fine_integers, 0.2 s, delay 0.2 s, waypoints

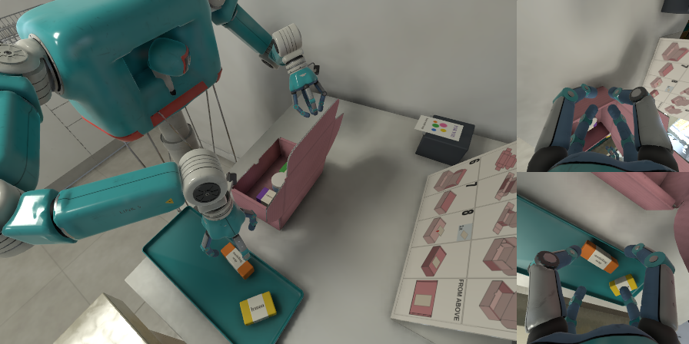R 492 -226 104, 6 0 -100, 95 -31 5, 81, tips 0 -47 123, 47 0 123, 0 47 123, -47 0 123. L 443 228 134, 55 -20 -81, 65 72 26, 26, tips 0 20 123, 20 0 123, 0 -20 123, -20 0 123. Base. Camera 720 -349 605, -45 47 -76, 80 59 -11
49179,-22552,10357,25131,18263,707,8112,0,-4709,12284,4692,0,12288,0,4743,12277,-4707,0,12304,44338,22837,13400,9960,23077,478,2608,0,1965,12293,1968,0,12301,0,-1983,12313,-1971,0,12295,0,0,0

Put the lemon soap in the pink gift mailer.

52143,-24783,10368,23764,19776,836,8110,0,-4714,12283,4729,0,12289,0,4782,12277,-4675,0,12303,44374,22846,13454,9960,23081,480,2606,0,1944,12294,1979,0,12297,0,-1994,12309,-1982,0,12292,38,-8,8
